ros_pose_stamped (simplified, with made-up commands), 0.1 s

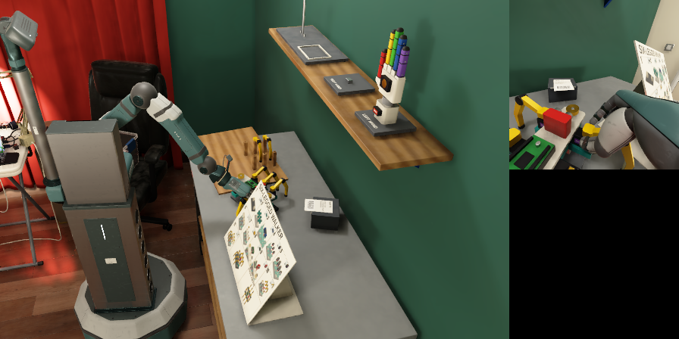R -137 -625 104, 26 -51 -82, -81 -58 11, 15, tips 15 25 124, 15 67 126, 7 44 64. Base. Camera -1552 -529 1258, 81 -6 -58, -7 -100 0
pose: {position: {x: -0.1368, y: -0.6255, z: 0.1043}, orientation: {x: 0.857, y: -0.421, z: 0.237, w: 0.179}}
gripper: {position: 0.0154}
thumb: {thumb_x: 0.0151, thumb_y: 0.0251, thumb_z: 0.1240}
index: {index_x: 0.0153, index_y: 0.0666, index_z: 0.1257}
middle: {middle_x: 0.0068, middle_y: 0.0444, middle_z: 0.0640}
base: {forward: 0.0000, left: 0.0000, turn_left: 0.000}

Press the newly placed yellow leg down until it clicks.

pose: {position: {x: -0.1369, y: -0.6256, z: 0.1047}, orientation: {x: 0.857, y: -0.421, z: 0.236, w: 0.180}}
gripper: {position: 0.0171}
thumb: {thumb_x: 0.0151, thumb_y: 0.0248, thumb_z: 0.1240}
index: {index_x: 0.0153, index_y: 0.0694, index_z: 0.1252}
middle: {middle_x: 0.0063, middle_y: 0.0437, middle_z: 0.0706}
base: {forward: -0.0001, left: 0.0000, turn_left: 0.000}
